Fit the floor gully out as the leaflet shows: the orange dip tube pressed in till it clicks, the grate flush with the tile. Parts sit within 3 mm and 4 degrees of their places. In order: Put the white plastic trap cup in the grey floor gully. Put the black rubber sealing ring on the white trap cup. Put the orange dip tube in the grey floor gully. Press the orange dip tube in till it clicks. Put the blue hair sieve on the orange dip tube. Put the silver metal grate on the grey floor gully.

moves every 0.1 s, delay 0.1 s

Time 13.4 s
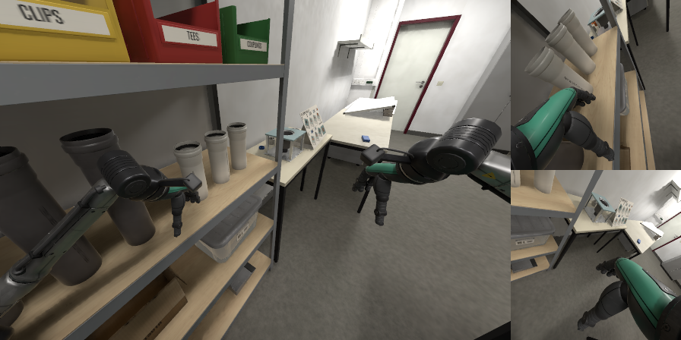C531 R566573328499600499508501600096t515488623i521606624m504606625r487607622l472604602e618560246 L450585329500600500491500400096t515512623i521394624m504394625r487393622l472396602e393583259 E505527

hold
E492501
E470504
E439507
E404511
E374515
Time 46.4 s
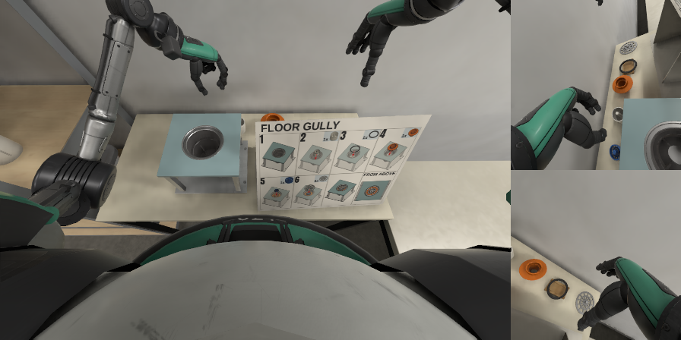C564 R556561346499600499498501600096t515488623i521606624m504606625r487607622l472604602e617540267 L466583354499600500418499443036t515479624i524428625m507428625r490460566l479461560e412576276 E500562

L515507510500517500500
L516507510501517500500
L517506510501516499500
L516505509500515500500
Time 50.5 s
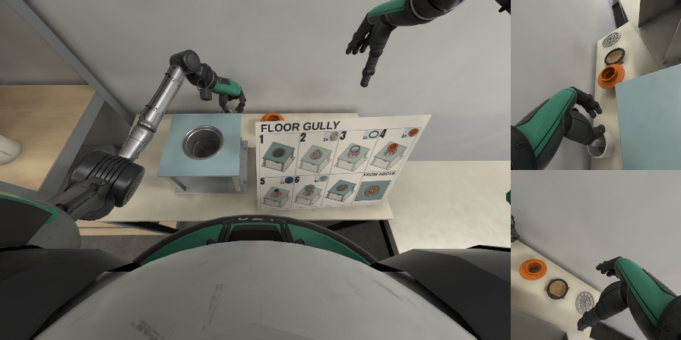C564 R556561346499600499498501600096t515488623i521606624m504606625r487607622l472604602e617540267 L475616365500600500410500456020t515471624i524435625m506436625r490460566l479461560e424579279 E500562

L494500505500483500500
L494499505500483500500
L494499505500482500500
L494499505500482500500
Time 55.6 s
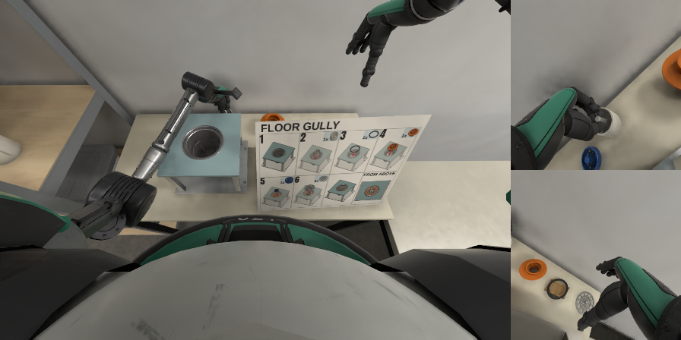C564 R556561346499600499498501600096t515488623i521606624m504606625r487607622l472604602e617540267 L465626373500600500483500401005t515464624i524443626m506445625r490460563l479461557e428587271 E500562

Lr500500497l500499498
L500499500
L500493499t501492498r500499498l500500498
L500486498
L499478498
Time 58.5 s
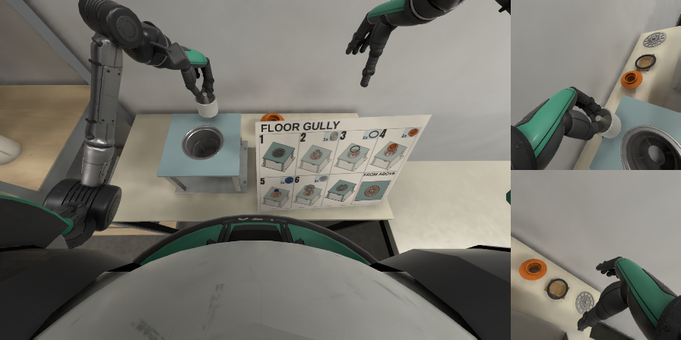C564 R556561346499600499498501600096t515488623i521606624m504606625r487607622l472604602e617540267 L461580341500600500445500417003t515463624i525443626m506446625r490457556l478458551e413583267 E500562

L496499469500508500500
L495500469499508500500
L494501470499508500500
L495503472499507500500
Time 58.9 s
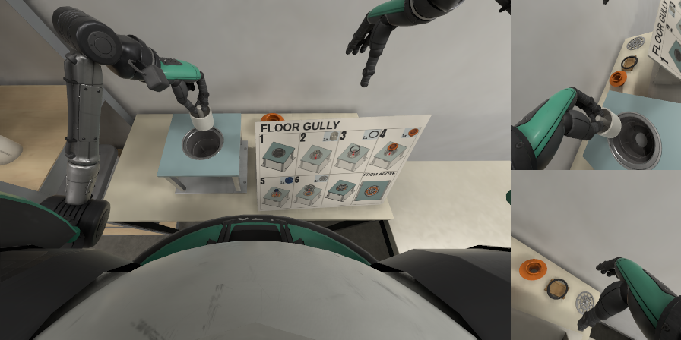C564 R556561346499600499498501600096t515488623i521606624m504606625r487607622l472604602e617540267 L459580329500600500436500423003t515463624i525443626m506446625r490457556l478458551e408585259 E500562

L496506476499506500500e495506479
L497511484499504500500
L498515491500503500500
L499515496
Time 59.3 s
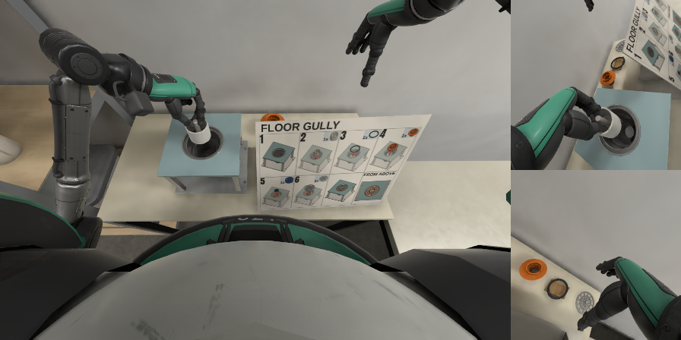C564 R556561346499600499498501600096t515488623i521606624m504606625r487607622l472604602e617540267 L457583321500600500430500428003t515463624i525443626m506446625r490457556l478458551e406587251 E500562

L500512498
L500507499499500500500
hold
hold
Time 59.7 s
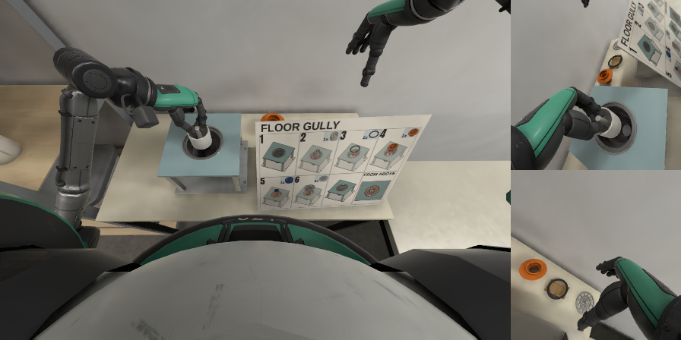C564 R556561346499600499498501600096t515488623i521606624m504606625r487607622l472604602e617540267 L457587320500600500430500429003t515463624i525443626m506446625r490457556l478458551e405588246 E500562

hold
L500504500501500499500
L500510500501500498500i497509497
L499515500501500497500
L498518500500500497500
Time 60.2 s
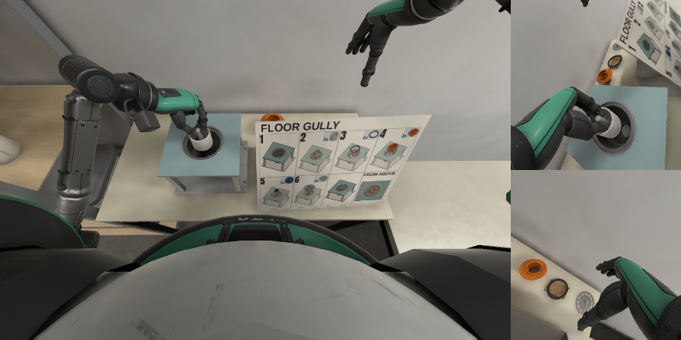C564 R556561346499600499498501600096t515488623i521606624m504606625r487607622l472604602e617540267 L457590320501600500430501429003t515463624i524443626m506446625r490457556l478458551e405589244 E500562

L498520500500500497500
L499520500501500498500
L500520500
L500520500501500499500
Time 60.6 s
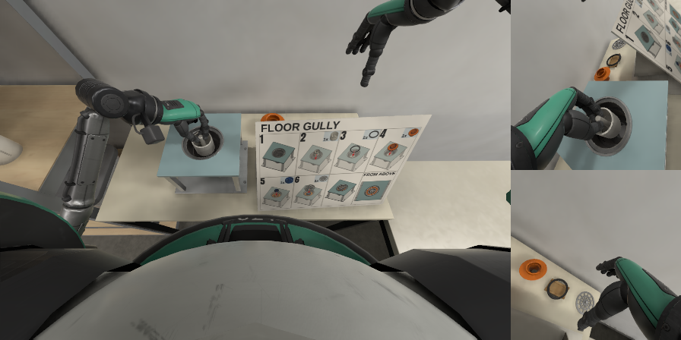C564 R556561346499600499498501600096t515488623i521606624m504606625r487607622l472604602e617540267 L457598320505600501430504429003t515463624i524443626m506446625r490457556l478458551e406590237 E500562

L500519500
L500516499
L500513499
L500509500e504503496
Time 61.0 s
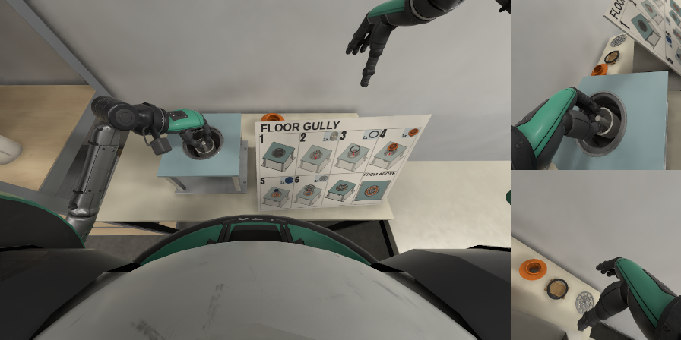C564 R556561346499600499498501600096t515488623i521606624m504606625r487607622l472604602e617540267 L457605320506600501430505429003t515463624i524443626m506446625r490457556l478458551e406590233 E500562

L500505500m500501500e504502498
hold
hold
hold
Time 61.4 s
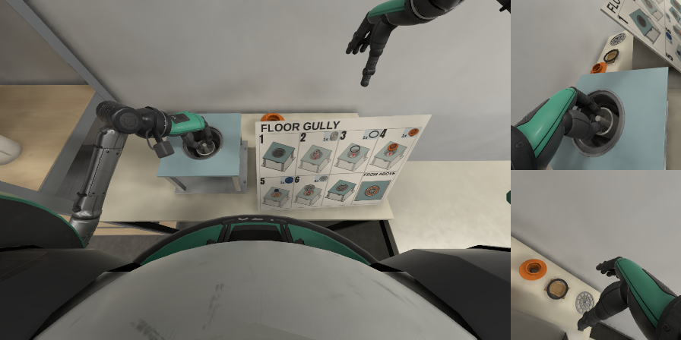C564 R556561346499600499498501600096t515488623i521606624m504606625r487607622l472604602e617540267 L457607320505600502430505429003t515463624i524443626m506446625r490457556l478458551e407591231 E500562

L500501500
L500503500
L500504500
L500505500
L500506500
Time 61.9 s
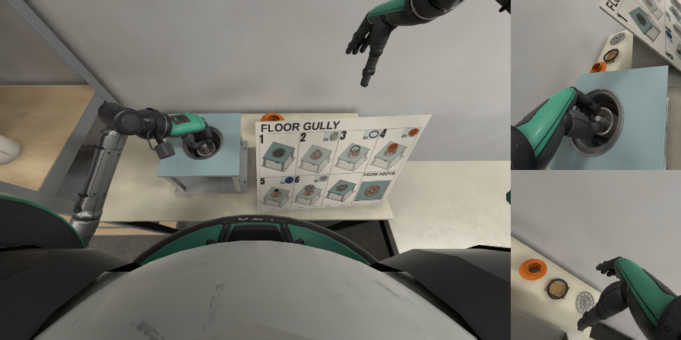C564 R556561346499600499498501600096t515488623i521606624m504606625r487607622l472604602e617540267 L457608320506600502430505429003t515463624i524443626m506446625r490457556l478458551e407591231 E500562

L500507500
L500506500
L500505500
L500504500
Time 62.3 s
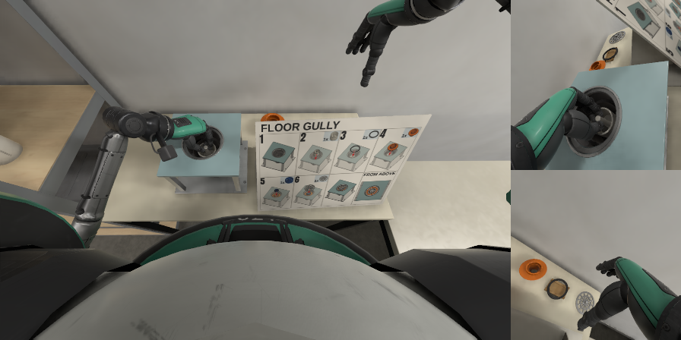C564 R556561346499600499498501600096t515488623i521606624m504606625r487607622l472604602e617540267 L457611320505600502430505429003t515463624i524443626m506446625r490457556l478458551e408591230 E500562

L500503499
hold
hold
hold
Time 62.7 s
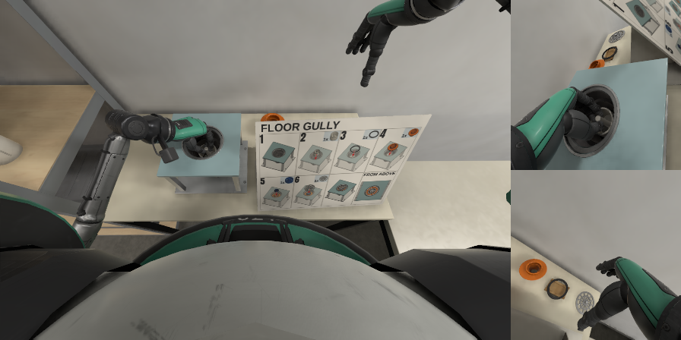C564 R556561346499600499498501600096t515488623i521606624m504606625r487607622l472604602e617540267 L457612320506600501430505429003t515463624i524443626m506446625r490457556l478458551e408591229 E500562

L500500500
L500501500
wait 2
Lt501493498i498508497
Lt500498499i499503499m500501500
Lt500501500i500499500m500499500
Lt500501500m500498500
Lt500501500i500498500m500497500
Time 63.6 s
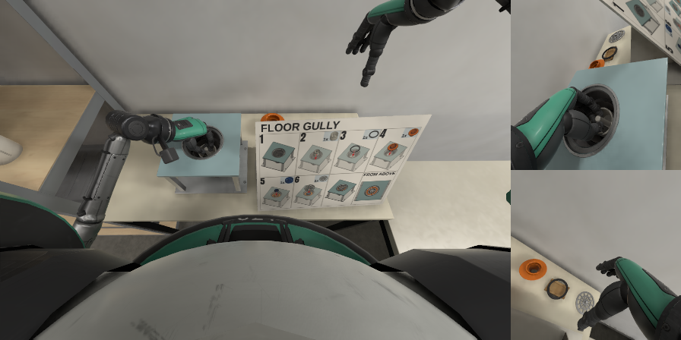C564 R556561346499600499498501600096t515488623i521606624m504606625r487607622l472604602e617540267 L457612320506600502430505429006t515464625i524442626m506446625r490457556l478458551e408591229 E500562

Lt500502500i500498500m500497500
Lt500506500i500494499m500493500r500501501l500501501
Lm500492500r500500503l500500503
Lt500503499i500497499m500494500r500502506l500501504
Lt500501500r500501503l501503504
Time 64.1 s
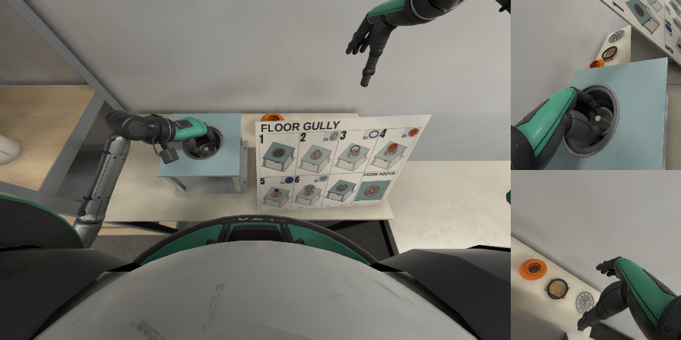C564 R556561346499600499498501600096t515488623i521606624m504606625r487607622l472604602e617540267 L457612320505600502430505429018t515470625i524436625m506438625r490457558l478458553e408591229 E500562

Lm501499501r500503504l501503504
Li500501500m501499501r500502504l501501503
Ll500499503
Ll500500502
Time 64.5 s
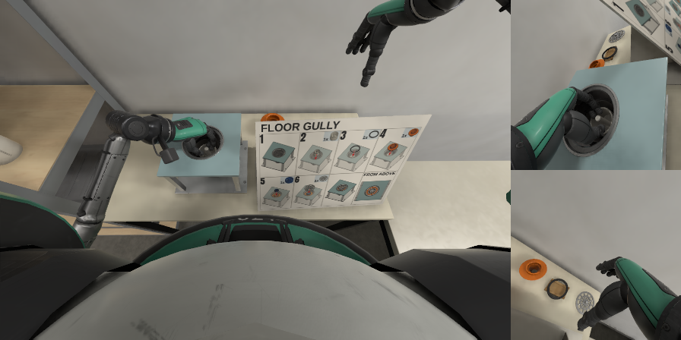C564 R556561346499600499498501600096t515488623i521606624m504606625r487607622l472604602e617540267 L457612320506600502430505429019t515470625i524436625m507437626r490461564l479461558e408591229 E500562

Lm500499500r500499501
Lr500499501
L500499500
L500496500
L500493500
L499490500
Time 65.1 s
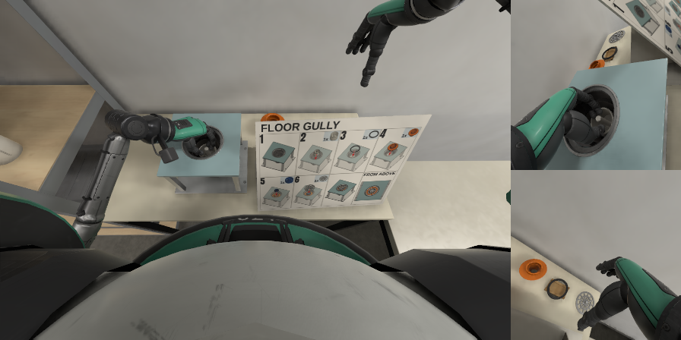C564 R556561346499600499498501600096t515488623i521606624m504606625r487607622l472604602e617540267 L457611320506600502430505429019t515470625i524437625m507436626r490460566l478461559e408591229 E500562

L499490499
L500490499m500501500
L501492500
L501494500
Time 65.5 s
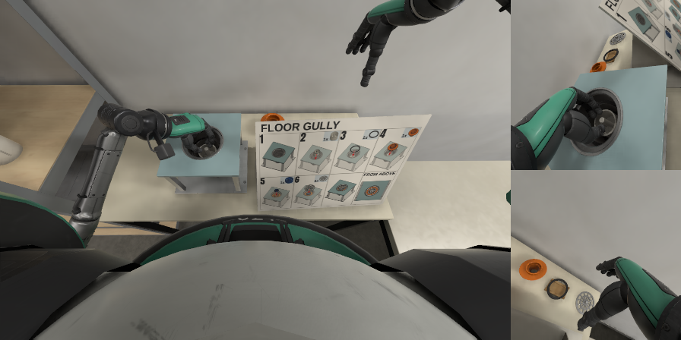C564 R556561346499600499498501600096t515488623i521606624m504606625r487607622l472604602e617540267 L457608320506600502430505429019t515470625i524437625m507436626r490460566l478461559e407591230 E500562

L500496500
hold
hold
hold
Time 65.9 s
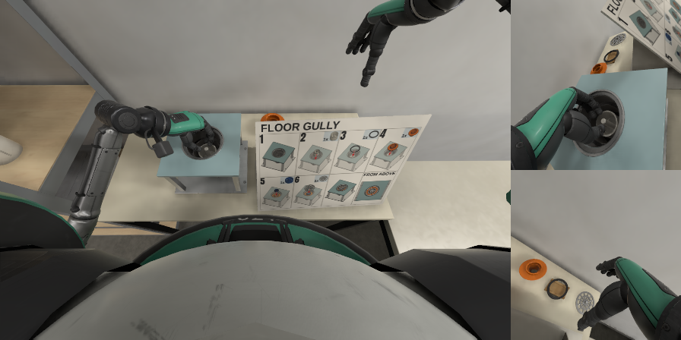C564 R556561346499600499498501600096t515488623i521606624m504606625r487607622l472604602e617540267 L457606320506600502430505429018t515470625i524437625m507437626r490460566l478461559e407591231 E500562

L500492500
L500483500
L500473500
L499467500
L496465501499501500500e498497521
